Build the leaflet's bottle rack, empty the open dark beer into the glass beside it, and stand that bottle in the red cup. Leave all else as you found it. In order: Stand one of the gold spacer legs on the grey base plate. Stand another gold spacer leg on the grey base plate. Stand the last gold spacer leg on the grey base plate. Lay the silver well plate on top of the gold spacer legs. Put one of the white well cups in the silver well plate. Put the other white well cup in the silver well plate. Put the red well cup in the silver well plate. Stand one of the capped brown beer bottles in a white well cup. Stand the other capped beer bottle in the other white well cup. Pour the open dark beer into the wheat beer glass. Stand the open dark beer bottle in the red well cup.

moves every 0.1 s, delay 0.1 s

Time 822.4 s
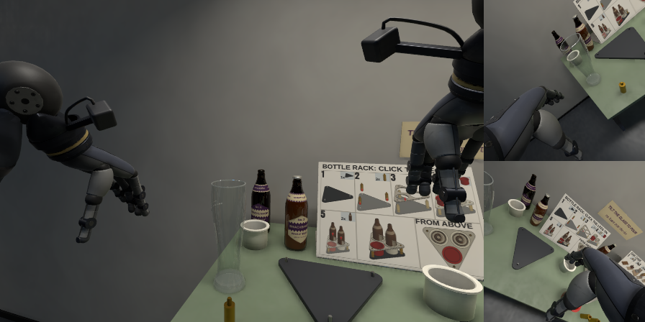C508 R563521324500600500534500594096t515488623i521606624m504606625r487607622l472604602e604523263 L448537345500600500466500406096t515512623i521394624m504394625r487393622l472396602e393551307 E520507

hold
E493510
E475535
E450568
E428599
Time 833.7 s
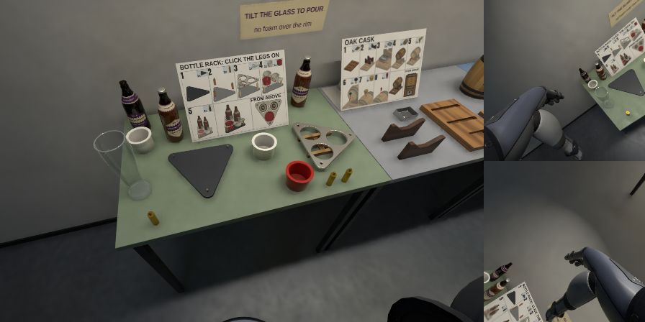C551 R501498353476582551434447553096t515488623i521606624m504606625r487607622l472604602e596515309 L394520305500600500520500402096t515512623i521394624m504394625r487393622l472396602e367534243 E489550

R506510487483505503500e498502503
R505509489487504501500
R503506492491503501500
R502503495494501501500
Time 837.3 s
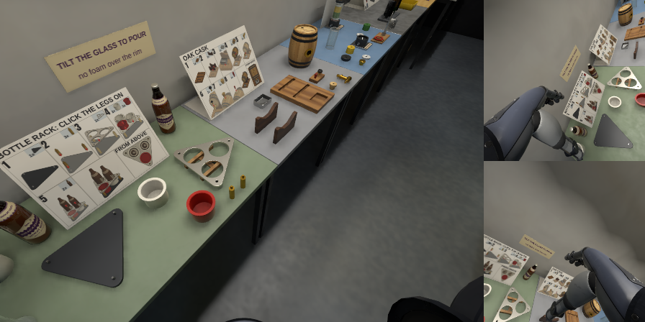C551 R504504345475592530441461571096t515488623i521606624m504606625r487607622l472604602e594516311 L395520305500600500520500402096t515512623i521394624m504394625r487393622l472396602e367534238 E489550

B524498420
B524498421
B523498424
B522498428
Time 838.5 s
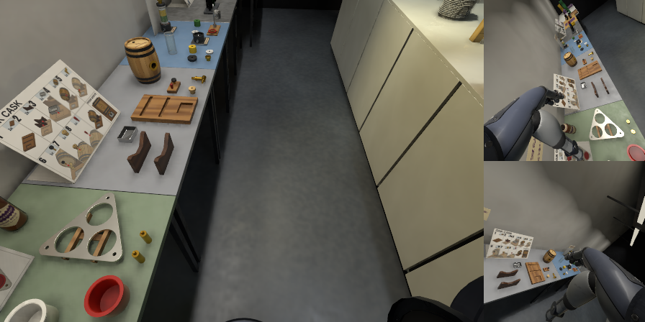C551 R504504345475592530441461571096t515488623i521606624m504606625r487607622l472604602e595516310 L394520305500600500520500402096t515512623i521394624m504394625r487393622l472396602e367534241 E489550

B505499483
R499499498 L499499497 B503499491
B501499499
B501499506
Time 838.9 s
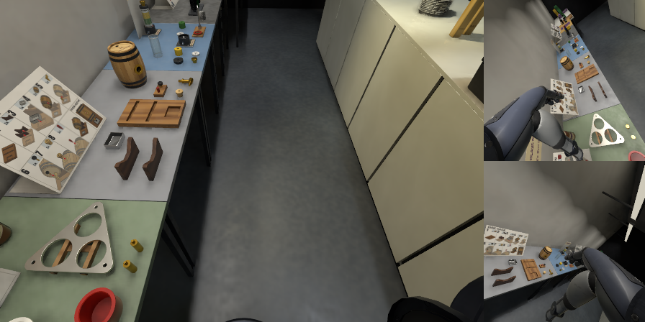C551 R503504345475592530441461571096t515488623i521606624m504606625r487607622l472604602e596516309 L394520305500600500520500402096t515512623i521394624m504394625r487393622l472396602e367534243 E489550

R499500499 B503499514
B505499523
R498501501 L499501501 B507500532
B508500540
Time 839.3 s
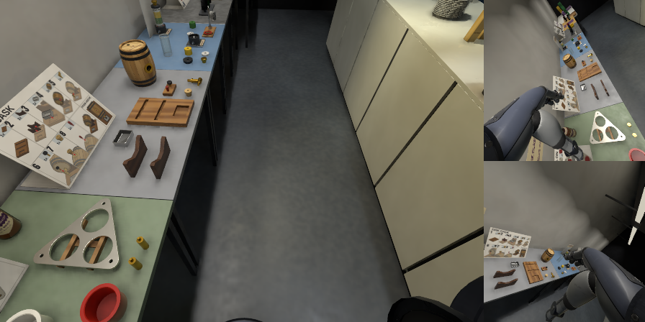C551 R503503346475592530441461571096t515488623i521606624m504606625r487607622l472604602e597516309 L394520305500600500520500402096t515512623i521394624m504394625r487393622l472396602e367534245 E489550

R498500501500499500500 L498500500 B510500546
L498500498 B511500552
R499499499 B513500559
B514500565
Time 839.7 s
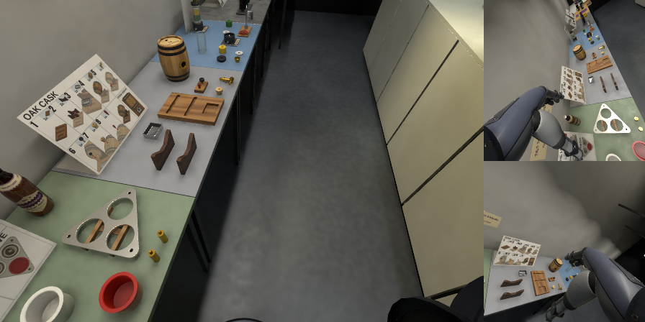C551 R503504346474592530440461570096t515488623i521606624m504606625r487607622l472604602e598516307 L394520305500600500520500402096t515512623i521394624m504394625r487393622l472396602e367534246 E489550

B515500571
L499500500 B516501576
B517501581
R498500499 B518501583
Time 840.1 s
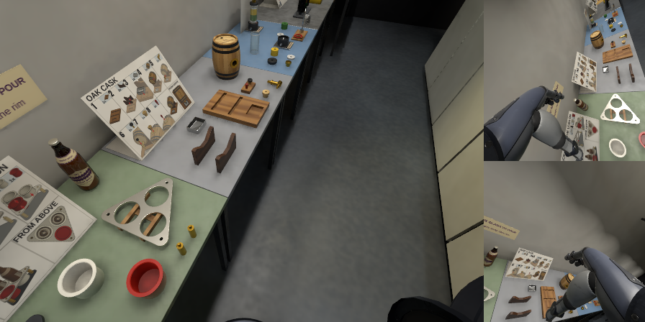C551 R503504345474592530441461570096t515488623i521606624m504606625r487607622l472604602e598516306 L394520305500600500520500402096t515512623i521394624m504394625r487393622l472396602e367534246 E489550

B518501585
B518501588
B519501589
B519502588
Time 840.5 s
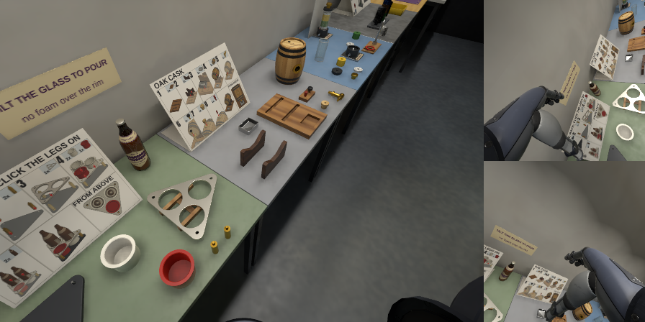C551 R503504345474592530441461570096t515488623i521606624m504606625r487607622l472604602e599516306 L394520305500600500520500402096t515512623i521394624m504394625r487393622l472396602e368534246 E489550

B519502588
L499500499 B518502585
B518502582
B517501578
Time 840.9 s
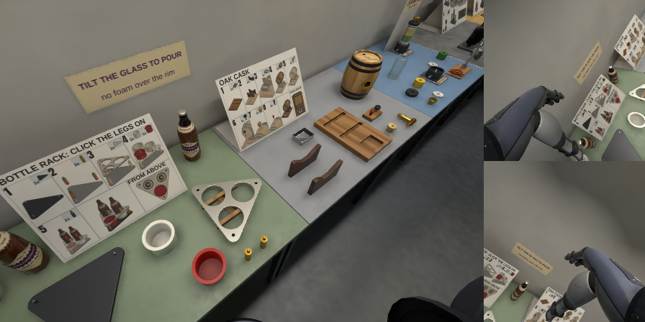C551 R503504345474592530440461570096t515488623i521606624m504606625r487607622l472604602e599516306 L394520304500600500520500402096t515512623i521394624m504394625r487393622l472396602e368534246 E489550

B516501574
B515501570
L501500500 B514501565
R501500500 B513501558
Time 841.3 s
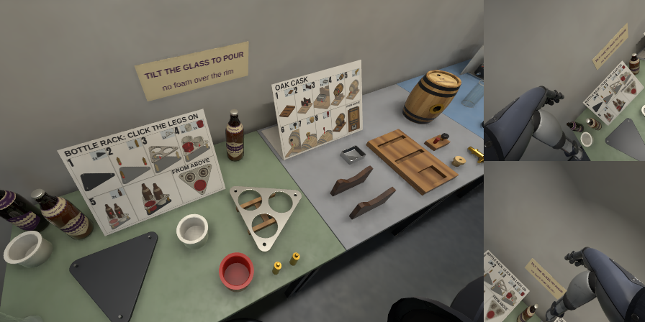C551 R503504345475592530440461570096t515488623i521606624m504606625r487607622l472604602e598516307 L394520304500600500520500402096t515512623i521394624m504394625r487393622l472396602e367534245 E489550

B511501551
B510501544
L502499499 B508501537
R502499499 B507501529
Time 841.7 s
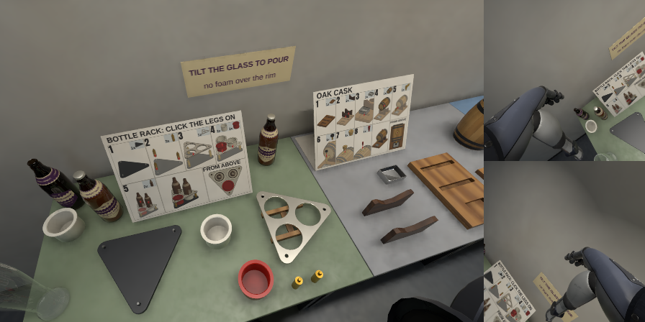C551 R503504346475592530440461570096t515488623i521606624m504606625r487607622l472604602e597516308 L394520305500600500520500402096t515512623i521394624m504394625r487393622l472396602e367534244 E489550

B505501521
B503501513
R502500499 L502499501
hold
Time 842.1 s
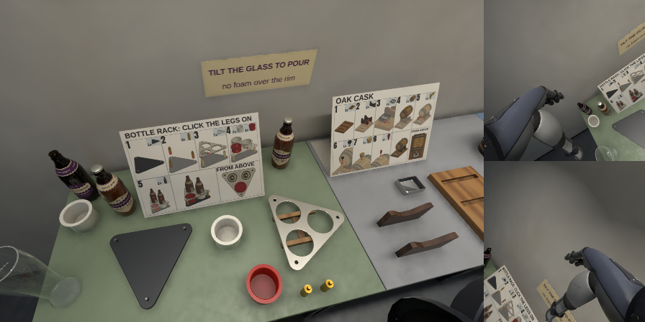C551 R503504346475592530440461570096t515488623i521606624m504606625r487607622l472604602e596516309 L394520305500600500520500402096t515512623i521394624m504394625r487393622l472396602e367534243 E489550

hold
hold
hold
hold
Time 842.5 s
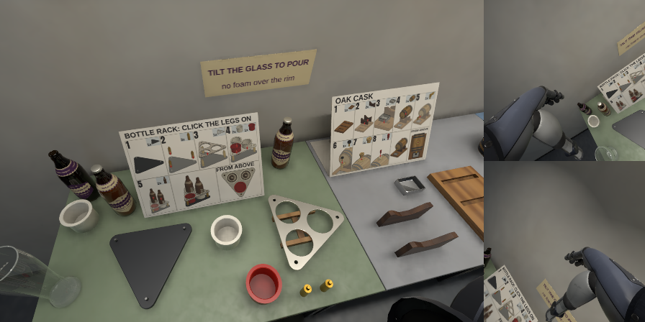C551 R503504345474592530441461570096t515488623i521606624m504606625r487607622l472604602e596516310 L394520305500600500520500402096t515512623i521394624m504394625r487393622l472396602e367534244 E489550

hold
hold
R501500500
hold
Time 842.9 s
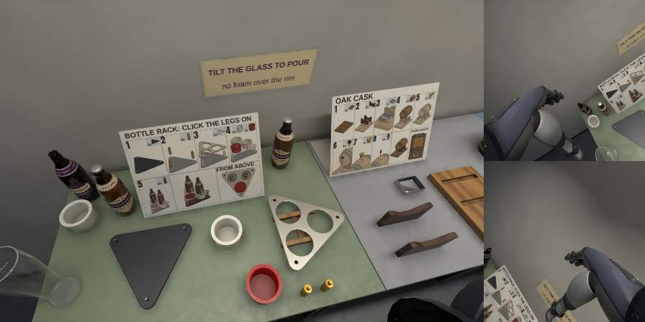C551 R503504345474592530441461570096t515488623i521606624m504606625r487607622l472604602e596516310 L394520305500600500520500402096t515512623i521394624m504394625r487393622l472396602e367534243 E489550

B500500500 E501500
E516503
E542508
E567513
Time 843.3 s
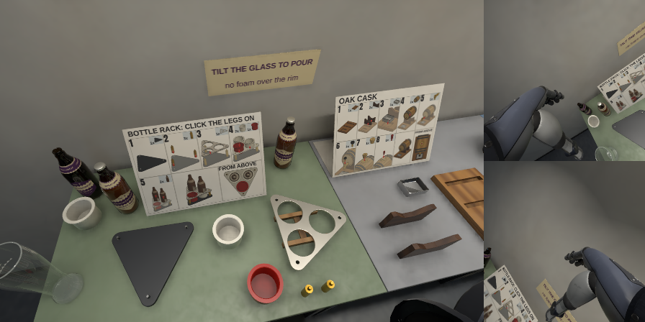C551 R507504345475592531443461572096t515488623i521606624m504606625r487607622l472604602e599516307 L397519309500600500517500401096t515512623i521394624m504394625r487393622l472396602e367534248 E490551

E576515
E561512
hold
hold
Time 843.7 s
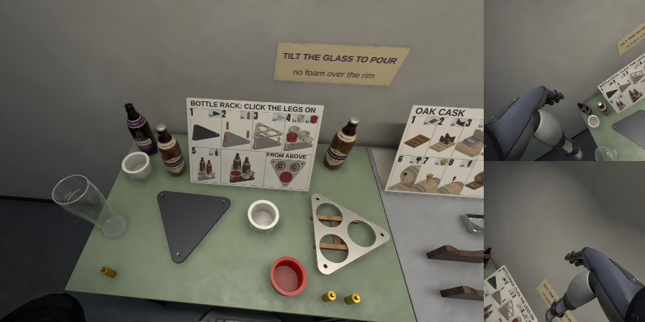C555 R540502340485592536466461585096t515488623i521606624m504606625r487607622l472604602e616515277 L424518336500600500488500401096t515512623i521394624m504394625r487393622l472396602e378533287 E507554

hold
hold
hold
hold
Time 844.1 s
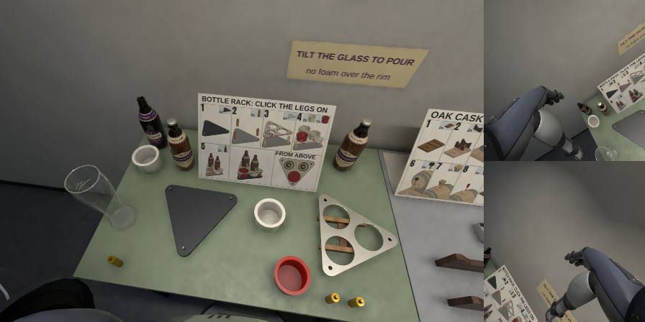C555 R543502339486592537469461586096t515488623i521606624m504606625r487607622l472604602e618515273 L427518339500600500485500401096t515512623i521394624m504394625r487393622l472396602e380533290 E509554

hold
hold
Ri501500500r500492501l500498501
Ri502500500m501500500r500462496l502480507
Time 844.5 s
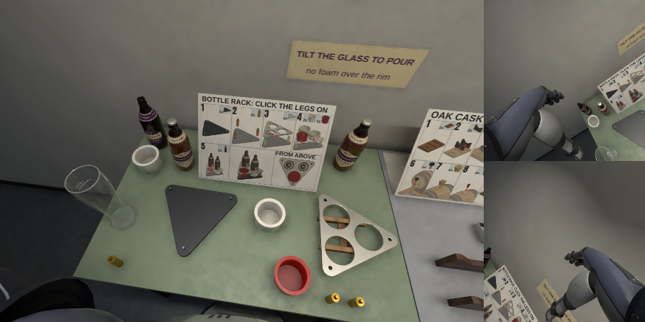C555 R543502339486592537469461586096t515488623i521606624m504606625r487607622l472604602e618515273 L427518339500600500485500401096t515512623i521394624m504394625r487393622l472396602e380533290 E509554

Ri502500500m502500500r502437471l505449498
Rr502448450l507439471
Rr502475452l505460452
Rr501496474l502487464
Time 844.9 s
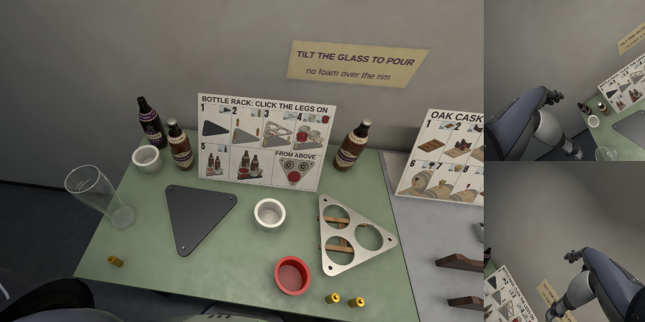C555 R543502339486592537469461586096t515488623i523606624m506606625r489541582l478542588e618515273 L427518339500600500485500401096t515512623i521394624m504394625r487393622l472396602e380533290 E509554

Rl500500483
hold
R500504497500499500500t500508501i500489501m500492500r500500499l500501497
R502512493500496499500t500512501i500485501m500488500
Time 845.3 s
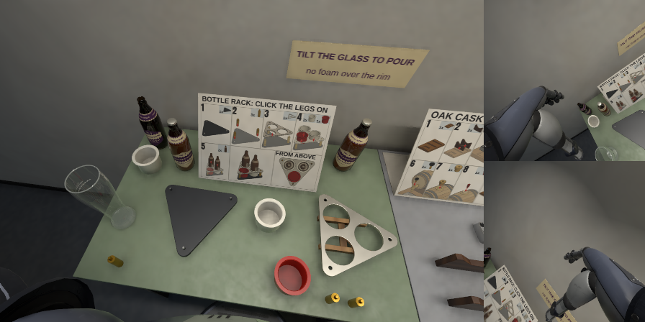C555 R543502339486592537468461586096t515488623i523605624m506606625r490540567l478538561e618515273 L427518339500600500485500401096t515512623i521394624m504394625r487393622l472396602e380533290 E509554

R504523488499493498500t500512501i501487500m500488500
R505535481498489497500t500512500i501489500m500488500
R506544477498487497500t500513500i500488500m500488500
R507548476498486497500t500512500i500488500m500488500
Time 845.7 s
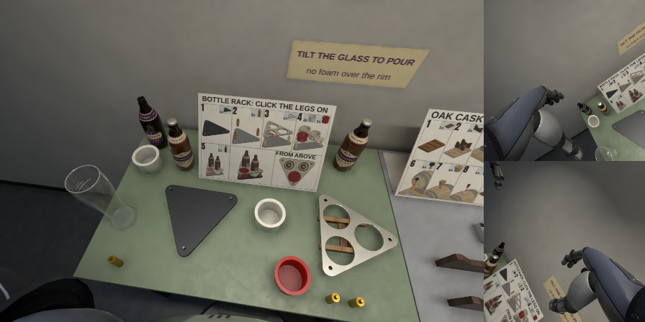C555 R545515332485593534456463582069t515504624i524586625m506590625r490540566l478539559e623521270 L427518339500600500485500401096t515512623i521394624m504394625r487393622l472396602e380533290 E509554

R507549476498485496500t500512500i500495500m500488500e522529475
R506548476498485496500t500504500i500495500m500495500
R505547477498485496500t500503500i500497500m500495500
R504547478498485496500t500499500i500499500m500499500
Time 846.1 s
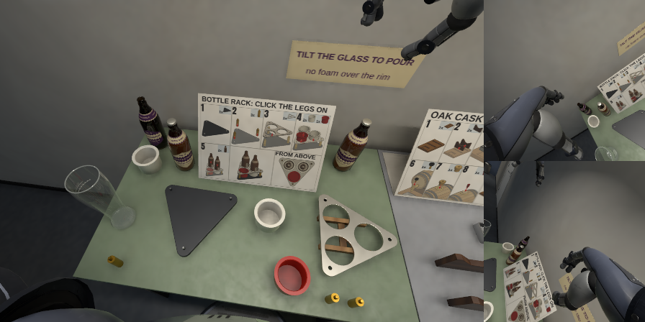C555 R547536321484595528437468571046t515516624i524577625m506578625r490540566l478539559e633535260 L427518339500600500485500401096t515512623i521394624m504394625r487393622l472396602e380533290 E509554

R503547479498485496500t500506499i500498499m500496499r500501499l501500499
R504548481498486496500t500502500i500499500m500499500r500501500l501500500
R505548481497486497500t500505500i500497500m500497500r500500499
R505547478497485497500t500499500i500501500m501501500r500500501
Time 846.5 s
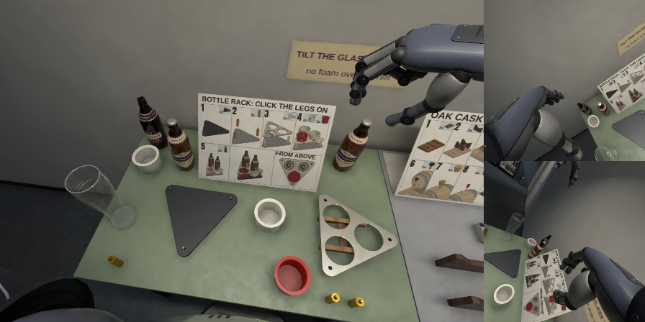C555 R549558312484596522421474556041t515519624i524575625m506575625r490540566l479539559e638545249 L427518339500600500485500401096t515512623i521394624m504394625r487393622l472396602e380533290 E509554

R505546476498485496500i500501500
R503547474498486496500
R503548474498486496500
R505547476498485496500
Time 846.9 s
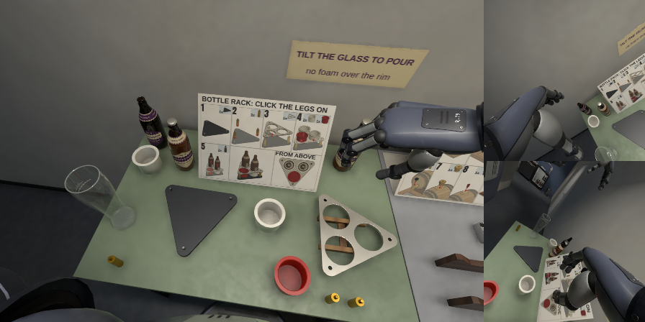C555 R551579301485598516410480538042t515518624i524575625m507575625r490540567l479539559e640551238 L427518339500600500485500401096t515512623i521394624m504394625r487393622l472396602e380533290 E509554

R507547478498485496500r500500499
R508548479498485496500
R507549479498485496500
R506548478499486496500
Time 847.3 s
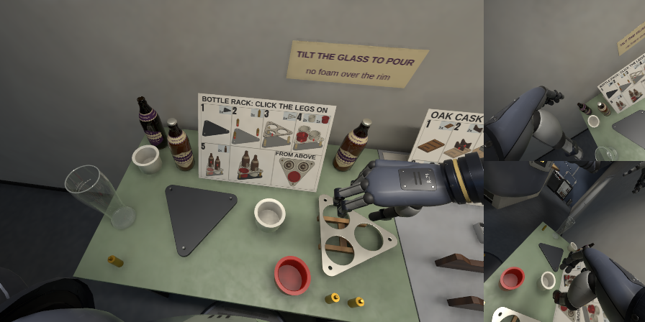C555 R554600291488599510402487517042t515518624i524575625m507576625r490540566l479539559e640554231 L427518339500600500485500401096t515512623i521394624m504394625r487393622l472396602e380533290 E509554

R505548478499486496500
R503548477498485496500e499507507
R502549477498485496500
R504549478499486496500
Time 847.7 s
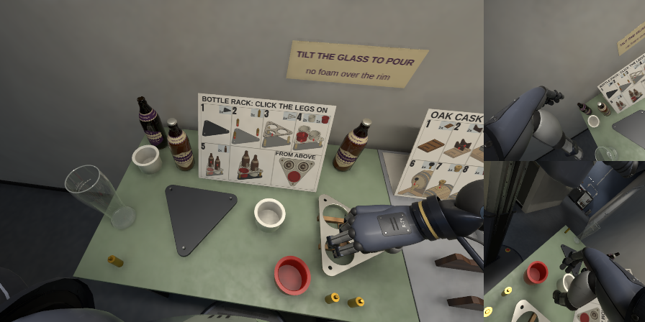C555 R556622281492600505400492495042t515518624i524575625m507576625r490540566l479539559e640557231 L427518339500600500485500401096t515512623i521394624m504394625r487393622l472396602e380533291 E509554

R504549476498486496500
R504547476498485496500
R504545479498486496500
R505545482499489497500
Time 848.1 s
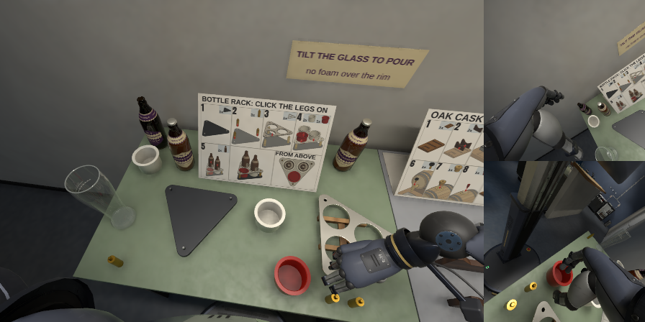C555 R558643271497600501404497473042t515518624i524575625m507576625r490540566l479539559e639564235 L427518339500600500485500401096t515512623i521394624m504394625r487393622l472396602e380533290 E509554

R504539487499492498500
R502530493
R501518498500499499500
R501507499
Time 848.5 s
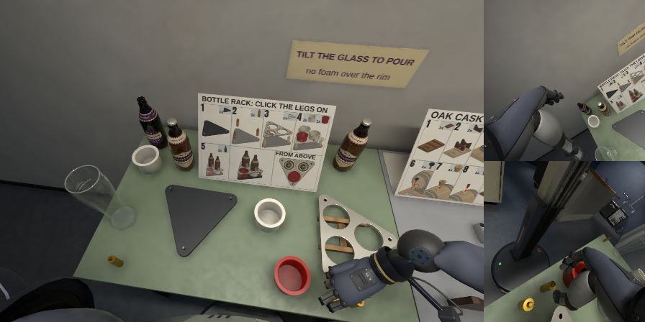C555 R559659266500600500407499464042t515518624i524575625m507576625r490540566l479539559e637571239 L427518339500600500485500401096t515512623i521394624m504394625r487393622l472396602e380533290 E509554

R500501500
hold
hold
hold
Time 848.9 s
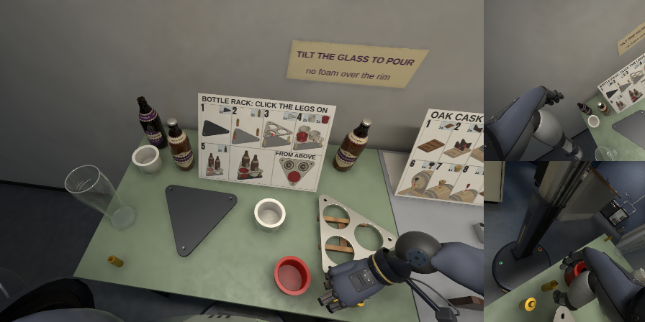C555 R559660266500600500407500464042t515518624i524575625m507576625r490540566l479539559e637572239 L427518339500600500485500401096t515512623i521394624m504394625r487393622l472396602e380533291 E509554

R500507501
R500515501
R501521501
R502524501e496509508
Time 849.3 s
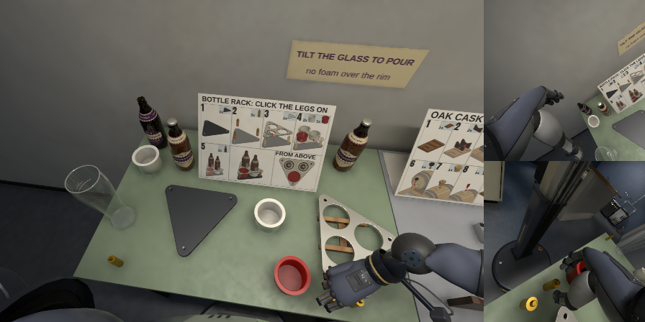C555 R559664266500600500407500464042t515518624i524575625m507576625r490540566l479539559e636574240 L427518339500600500485500401096t515512623i521394624m504394625r487393622l472396602e380533290 E509554

R501522500
R501517500
R500509499
hold
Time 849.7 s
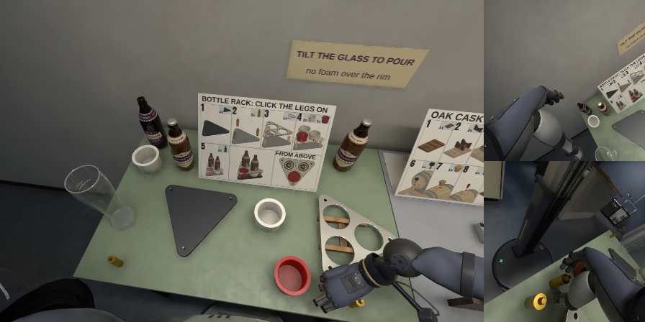C555 R560673266500600500407500464042t515518624i524575625m507576625r490540566l479539559e634578243 L427518339500600500485500401096t515512623i521394624m504394625r487393622l472396602e380533290 E509554

R500500500
hold
Rt500504500i500496500m500496500
Rt500511500i500489500m500489500
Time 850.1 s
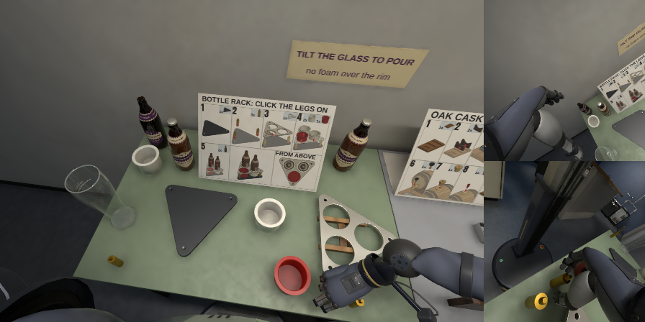C555 R560673266500600500407500464042t515518624i524575625m507575625r490540566l479539559e634578243 L427518339500600500485500401096t515512623i521394624m504394625r487393622l472396602e380533291 E509554

Rt500511500i500488500m500489500
Rt500510500i500490500m500490500
Rt500502500m500495500
Rt500502500
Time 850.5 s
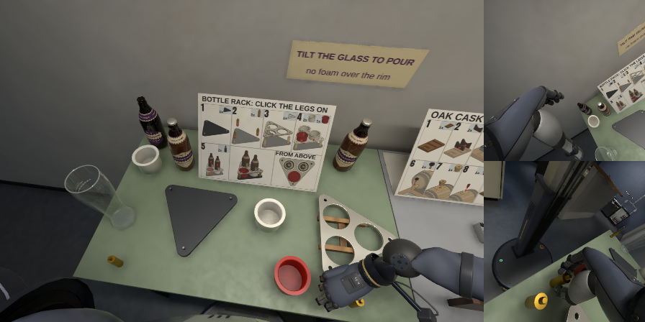C555 R560673266500600500407500464017t515530624i524562625m507563625r490540566l479539559e634578243 L427518339500600500485500401096t515512623i521394624m504394625r487393622l472396602e380533290 E509554

Rt500499500
Rt501508498i499496499m499496499r500500499l500500499
Rt501516495i498492497m499493497r500500497l500500497
Rt502518494i498491497m499492497
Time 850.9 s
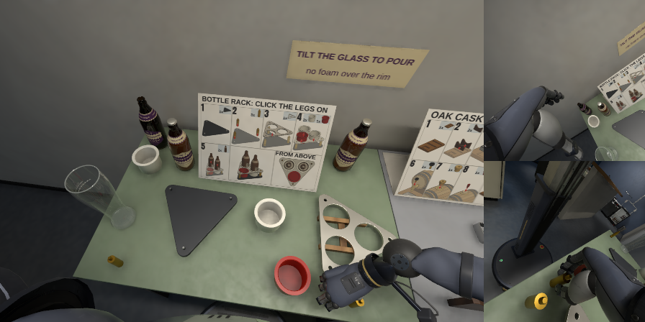C555 R560673266500600500407500464014t515531624i524560625m506560625r490540565l479539559e634578243 L427518339500600500485500401096t515512623i521394624m504394625r487393622l472396602e380533290 E509554

Rt501515495i499491497r500500497l501500497
Rt501513496r500500497
Rm500494498l501501498
Rt500511497i499493498m500495498r500500497l500500498
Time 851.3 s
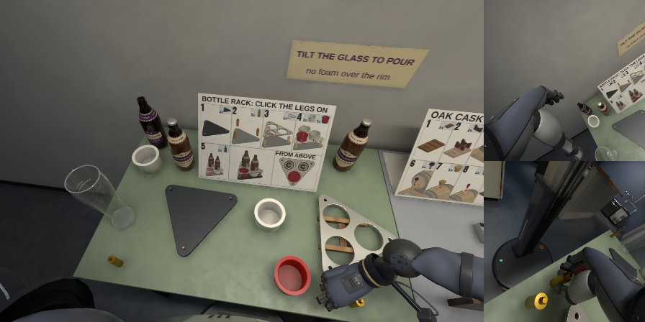C555 R560673266500600500407500464012t515533623i524560625m506559624r490540561l479539555e634578243 L427518339500600500485500401096t515512623i521394624m504394625r487393622l472396602e380533290 E509554

Rt500510497i499494498m500496498l500500498
R500498500t500508498m500497499r500501497l500500498
R500490499t500507499i499495499l500501498
R498479499t500506499i499496499m500498499
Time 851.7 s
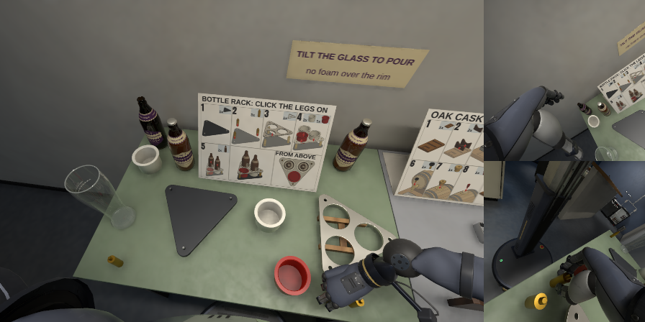C555 R560672266500600500407500464013t515532624i524559625m506559625r490540558l479540553e634578243 L427518339500600500485500401096t515512623i521394624m504394625r487393622l472396602e380533290 E509554

R490466500500501500500r499501499l500501499
R479458500500503500500t501505498i499497499m500499499l500501499
R468458503500504500500t501503499i499498499r500501500l500501500
R458465507500505500500t501502499m501500500r500501502l500500502
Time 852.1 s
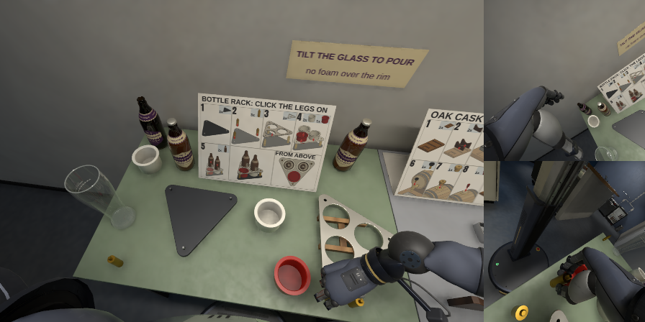C555 R553657266500600500406500467013t515531624i524560625m506560625r490541557l478541551e636574241 L427518339500600500485500401096t515512623i521394624m504394625r487393622l472396602e380533291 E509554

R450479511500505500500t500504499m500499500r500500502
R446492514500505500500t500507498i499496499m500498499r500500501e476527544
R446498516500505500500t501509498i499495499m500497499r500500499l501500499
R448499517500505501500m500496499r500501498
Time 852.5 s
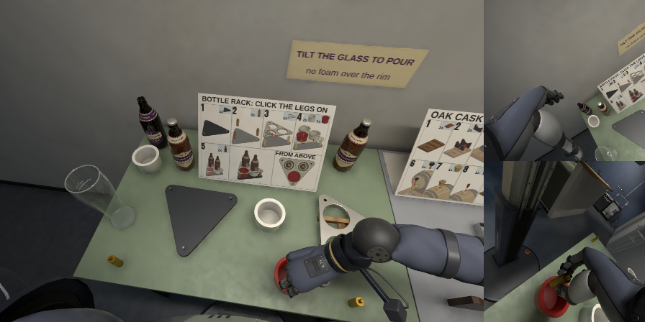C555 R531649272500600501404500473013t515531624i524560625m506560625r490542559l478541553e629581255 L427518339500600500485500401096t515512623i521394624m504394625r487393622l472396602e380533291 E509554

R448500517500505501500i499494498l500501498
R448500518500505500500t501507498i499495498r500501498
R446500517500505500500t500506499i499496499m500497499
R445500516501505500500t500505499m500498499
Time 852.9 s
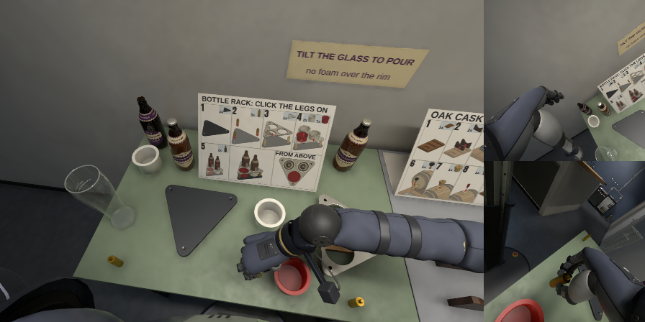C555 R508649280500600500402500481013t515532624i523559625m506559625r490543556l478542551e612594272 L427518339500600500485500401096t515512623i521394624m504394625r487393622l472396602e380533291 E509554

R446499515501505501500t500504499i500497499m500499499r500500501l501499501
R447498515501505501500t500503499r500499502l501499502
R448498515500505500500t500502499i500498499r500499503l501499503
R450499515500504500500m500499500r500499503
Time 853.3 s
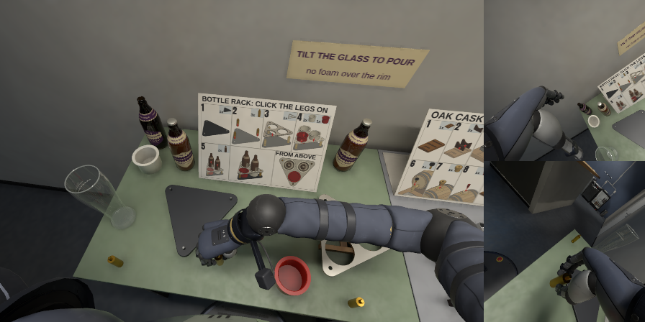C555 R484649286500600500401500488014t515531624i524559625m506560625r490542558l479541553e590602283 L427518339500600500485500401096t515512623i521394624m504394625r487393622l472396602e380532290 E509554

R452502516501504501500t500505499l500499502
R454509518501505501500t501508498i499497499m500498499r499500500l500499500
R462521521501505500500t501509498i499496499m500497499r500501498l500501498
R473531521501504500500i499495499l500501498
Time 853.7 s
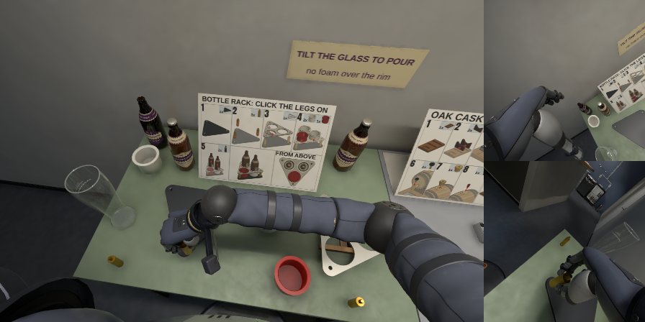C555 R463652294500600500400500495013t515531624i524560625m506560625r490542560l479540554e568605288 L427518339500600500485500401096t515512623i521394624m504394625r487393622l472396602e380532290 E509554

R486531514t501507499r500501497l500501498
R496525506t501506499
R501515502t501505499i499496499
Rt500503499i499497499m500498499r500500501l501500501
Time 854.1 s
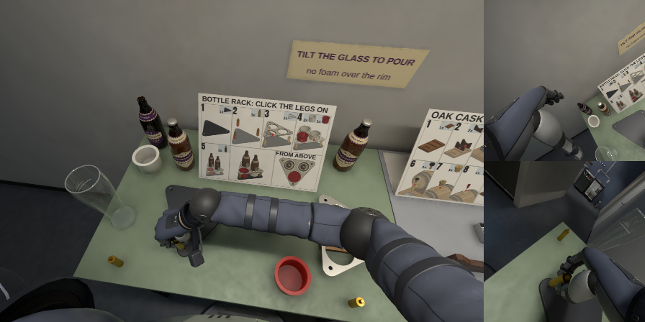C555 R458664299501600500400501498013t515531624i524559626m506560625r490543557l478541552e559608286 L427518339500600500485500401096t515512623i521394624m504394625r487393622l472396602e380532290 E509554

Rt500502499i499498499m500499499r500499502l501499502
Ri500498499r500499503l501499503
R500500500t500502499i500499499m500501500r500499503l500499503
R501503500501500501500t500505499i500498499m500499500r500499503
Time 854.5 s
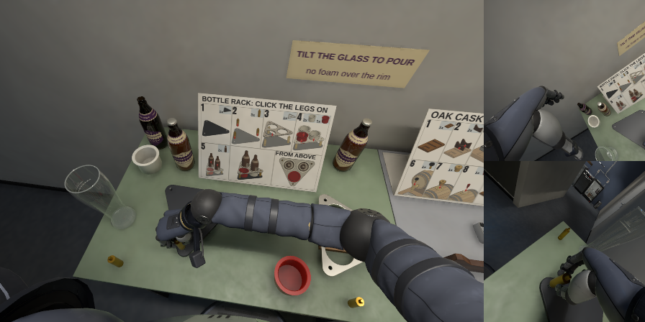C555 R458664299500600501400500498014t515530624i524559625m506560625r490542560l479540554e559608286 L427518339500600500485500401096t515512623i521394624m504394625r487393622l472396602e380533290 E509554

R502506500501500502500t501507498i499496499m500497499r500500501
R502507500501500502500t501510498i499495499m500495499r500501498l500501498
R502507500r500500497e502500500
R501506500t501508498r500500497
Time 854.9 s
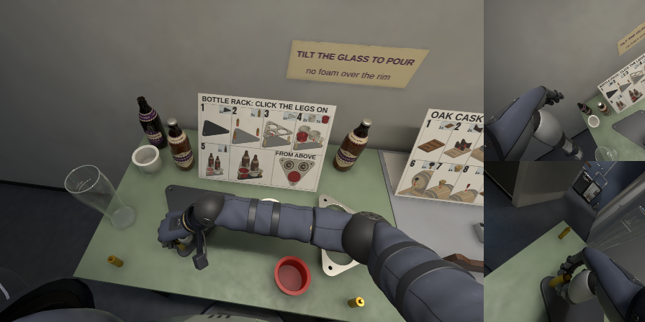C555 R458667299498600502400498497013t515532624i524559625m506559625r490542560l478541554e560609285 L427518339500600500485500401096t515512623i521394624m504394625r487393622l472396602e380533290 E509554

R500504501t501506498m500497498r500501497l500501498
R500503500t500504499i499497499m500498499r500501498
Rt500503499m500499499r499500500l501500500
Ri500498499r500499502l501499502
